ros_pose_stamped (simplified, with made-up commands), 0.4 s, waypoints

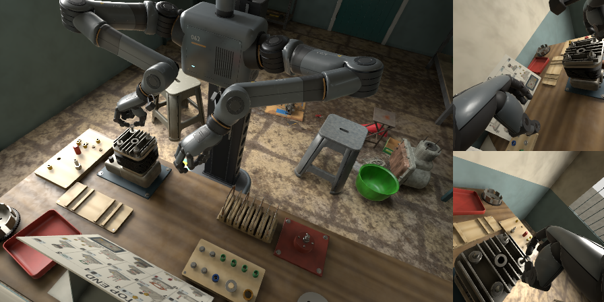R 432 -142 198, 0 -1 -100, 35 -94 1, 4, tips 16 31 108, 25 59 109, 6 45 64, -14 43 56. L 505 144 243, 0 0 -100, -83 57 0, 47, tips 17 -15 124, 26 -78 125, 6 -78 125, -13 -40 66. Base. Camera 946 400 832, -65 -24 -72, -43 90 9
right_pose: {position: {x: 0.4324, y: -0.1415, z: 0.1980}, orientation: {x: 0.984, y: 0.176, z: -0.002, w: 0.006}}
right_gripper: {position: 0.0039}
right_thumb: {thumb_x: 0.0163, thumb_y: 0.0314, thumb_z: 0.1076}
right_index: {index_x: 0.0250, index_y: 0.0590, index_z: 0.1091}
right_middle: {middle_x: 0.0056, middle_y: 0.0447, middle_z: 0.0638}
right_ring: {ring_x: -0.0136, ring_y: 0.0431, ring_z: 0.0562}
left_pose: {position: {x: 0.5052, y: 0.1442, z: 0.2432}, orientation: {x: 0.466, y: -0.885, z: 0.000, w: 0.001}}
left_gripper: {position: 0.0472}
left_thumb: {thumb_x: 0.0165, thumb_y: -0.0147, thumb_z: 0.1236}
left_index: {index_x: 0.0264, index_y: -0.0785, index_z: 0.1249}
left_middle: {middle_x: 0.0056, middle_y: -0.0784, middle_z: 0.1248}
left_ring: {ring_x: -0.0131, ring_y: -0.0401, ring_z: 0.0662}
base: {forward: 0.0000, left: 0.0000, turn_left: 0.000}

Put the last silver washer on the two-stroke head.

right_pose: {position: {x: 0.4350, y: -0.1402, z: 0.1954}, orientation: {x: 0.984, y: 0.176, z: -0.002, w: 0.005}}
right_gripper: {position: 0.0004}
right_thumb: {thumb_x: 0.0183, thumb_y: 0.0409, thumb_z: 0.1032}
right_index: {index_x: 0.0240, index_y: 0.0499, index_z: 0.1039}
right_middle: {middle_x: 0.0056, middle_y: 0.0447, middle_z: 0.0637}
right_ring: {ring_x: -0.0135, ring_y: 0.0432, ring_z: 0.0561}
left_pose: {position: {x: 0.5049, y: 0.1443, z: 0.2432}, orientation: {x: 0.466, y: -0.885, z: 0.000, w: 0.001}}
left_gripper: {position: 0.0474}
left_thumb: {thumb_x: 0.0164, thumb_y: -0.0149, thumb_z: 0.1236}
left_index: {index_x: 0.0263, index_y: -0.0792, index_z: 0.1250}
left_middle: {middle_x: 0.0056, middle_y: -0.0787, middle_z: 0.1248}
left_ring: {ring_x: -0.0134, ring_y: -0.0400, ring_z: 0.0655}
